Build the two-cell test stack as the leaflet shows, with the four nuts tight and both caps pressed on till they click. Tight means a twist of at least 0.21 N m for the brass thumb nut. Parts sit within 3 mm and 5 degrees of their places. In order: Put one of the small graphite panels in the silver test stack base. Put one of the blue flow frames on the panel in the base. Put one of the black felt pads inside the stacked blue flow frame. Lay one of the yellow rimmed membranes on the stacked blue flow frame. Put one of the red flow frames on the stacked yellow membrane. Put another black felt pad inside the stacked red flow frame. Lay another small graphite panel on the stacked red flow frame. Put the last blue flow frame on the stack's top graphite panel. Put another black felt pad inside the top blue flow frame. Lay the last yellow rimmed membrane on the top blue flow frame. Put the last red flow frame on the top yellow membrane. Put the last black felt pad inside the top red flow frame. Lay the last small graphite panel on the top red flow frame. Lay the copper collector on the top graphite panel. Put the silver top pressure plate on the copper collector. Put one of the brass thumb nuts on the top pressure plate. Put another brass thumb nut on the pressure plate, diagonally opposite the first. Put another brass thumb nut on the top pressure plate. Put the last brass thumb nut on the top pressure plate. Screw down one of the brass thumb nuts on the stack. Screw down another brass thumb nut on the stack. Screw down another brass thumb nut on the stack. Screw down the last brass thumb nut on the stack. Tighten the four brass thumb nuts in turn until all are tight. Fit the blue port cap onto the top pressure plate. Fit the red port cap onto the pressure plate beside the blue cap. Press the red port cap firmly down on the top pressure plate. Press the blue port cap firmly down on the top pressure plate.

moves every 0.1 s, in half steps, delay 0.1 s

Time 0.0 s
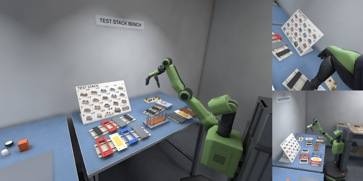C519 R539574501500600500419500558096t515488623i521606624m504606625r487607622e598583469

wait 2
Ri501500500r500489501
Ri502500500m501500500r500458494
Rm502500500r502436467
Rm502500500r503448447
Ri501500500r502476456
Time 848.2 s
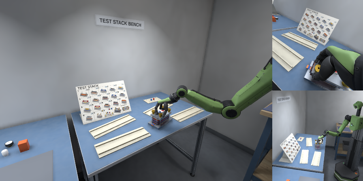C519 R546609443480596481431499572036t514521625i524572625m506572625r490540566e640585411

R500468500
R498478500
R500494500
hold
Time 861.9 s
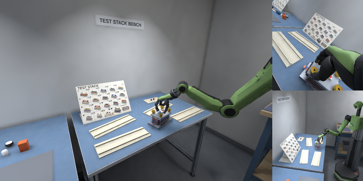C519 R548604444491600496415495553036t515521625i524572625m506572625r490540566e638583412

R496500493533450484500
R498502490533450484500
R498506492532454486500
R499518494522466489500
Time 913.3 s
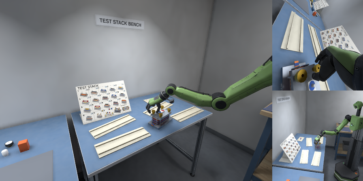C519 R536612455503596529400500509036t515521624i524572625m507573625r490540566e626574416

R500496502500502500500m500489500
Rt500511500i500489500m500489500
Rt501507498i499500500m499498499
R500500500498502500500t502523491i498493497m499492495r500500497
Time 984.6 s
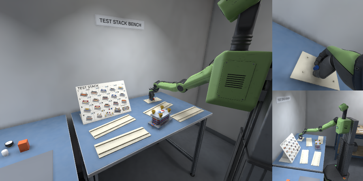C519 R547633564500600500473500596015t515531625i524560625m506561625r490541566e598570483

Rt500505500i500495500m500495500
Rt500501499i500495499m500499499
Rt501508497m500497498r500500499
Rt502516495i499493498m499494497r500500497
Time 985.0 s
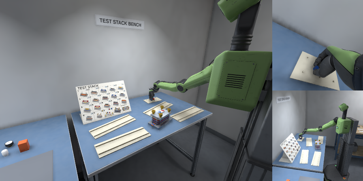C519 R547633564500600500473500596010t515533625i524556626m506559625r490541566e598570483

Rt502519494i498493497m499492497
Rt501514496i498494497m499493497r500500497
Rt501512496i498493497m500493497r500500497
hold
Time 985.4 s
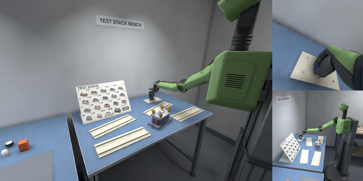C519 R547633564500600500473500596007t515535624i524557625m506558625r490541562e598570483

R500494500r500500497
R500486498
R500474498500502500500r500501497
R498464492501500498500
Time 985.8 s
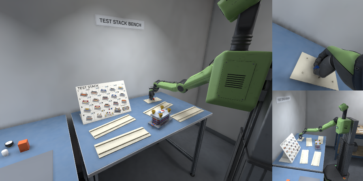C519 R547630564500600500474500596007t515535624i524556625m506558625r490541559e599571483

R494462475503492495500
R489468453504484493500r500501498
R481474428504478491500t501513496
R476476409502474491500t501515495i498492497m500492496
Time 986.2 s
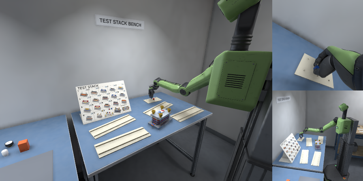C519 R545623555505600504464498593007t515535624i524556625m506558625r490542557e604579478

R475480401500474492500t502517494i498491497m500491496r500501499
R478480400499474494500t502518494
R480480400499476494500
R485478401497476497500
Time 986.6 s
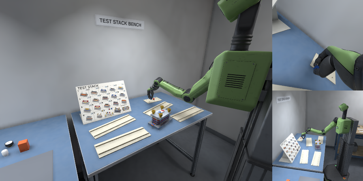C519 R541618534509599506447500585007t515535624i524556625m507559625r490543556e608588468

R487478400498476499500
R488478398498476499500
R490478398496478501500
R495476399496478501500
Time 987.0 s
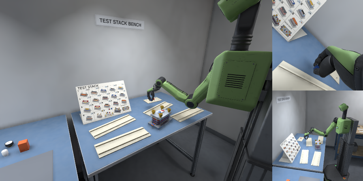C519 R539613512508599506433501574007t515536624i524556625m507559625r490543556e609595458

R497476400496478501500
R499476400495478503500
R503476399495478503500
R505476400495478503500
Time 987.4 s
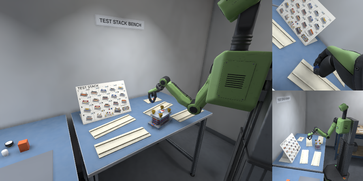C519 R540607491505600505422501562007t515536624i524556625m507559625r490543556e609600445

R508478402493478506500
R509480407493480506500
R508486430493486504500
R504492456494492501500
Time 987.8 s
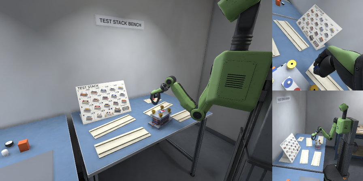C519 R542603473500600501414500551007t515536624i524556625m507559625r490543556e609603432

R501496477496496501500
hold
hold
hold
hold
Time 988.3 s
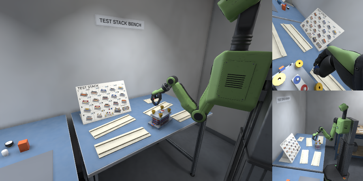C519 R543602470500600500413500549007t515536624i524556625m507559625r490543556e608603429

B499500501
Rt502515495i498492497 B490500507
Rt502512496i498494498m499493497 B477500516
B466499523
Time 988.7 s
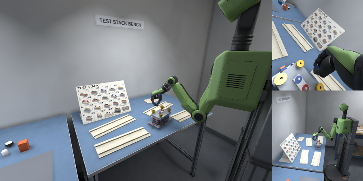C519 R543603466500600499412501548007t515535624i524556625m506559625r490543556e611603427

B465499524
Rt501512496 B475500516
hold
hold
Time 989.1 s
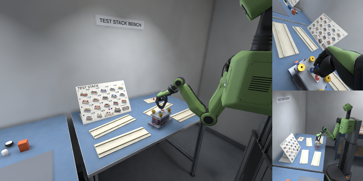C519 R550602455499600500410500543007t515535624i524556626m506559625r490543556e617603420

hold
hold
hold
hold
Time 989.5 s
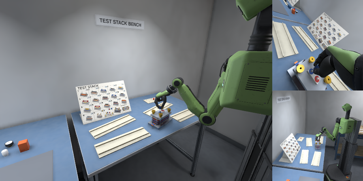C519 R549602456500600500410500543007t515535624i524556626m506559625r490543556e617603421

hold
hold
hold
hold
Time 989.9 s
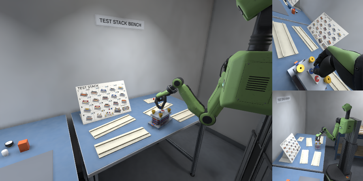C519 R549602456500600500410500543007t515535624i524556626m506559625r490543556e617603421

R501508498500502502500
R501516496499504504500
R501518496499502504500
R501516496501502504500
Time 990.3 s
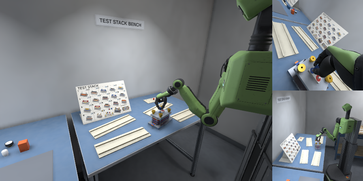C519 R549605456498600499411498545007t515535624i524556626m506559625r490543556e620604419

hold
hold
hold
R499500502501498496500
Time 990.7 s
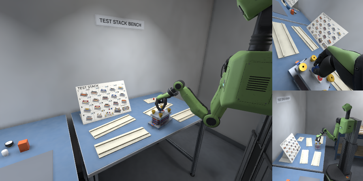C519 R549606455497600499411497545007t515535624i524556626m506559625r490543556e621604418

R497500503501494494500
R497502503
R498506500
R500508500
